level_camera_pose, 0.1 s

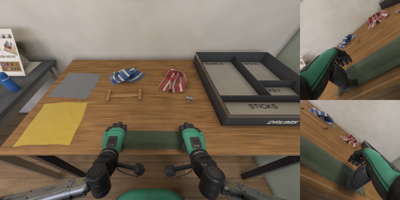R 141 499 230, 0 90 44, 0 -44 90, 56, tips 12 9 124, 21 79 125, 4 79 125, -12 80 122, -27 81 110. L -116 499 234, 0 90 44, 0 44 -90, 55, tips 13 -9 124, 21 -79 125, 4 -79 125, -13 -79 121, -27 -81 109. Base. Head 0 43. Camera 535, 0 74 67, 100 0 0
R535625308500590544500456590056t500500500i500500500m500500500r500500500l500500500 L471625308500590544500544410055t500500500i500500500m500500500r500500500l500500500 B500500500 E500500

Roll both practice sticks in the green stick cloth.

R534623309500594534500466594053t502504500 L471623310500594534500534406052t502496500
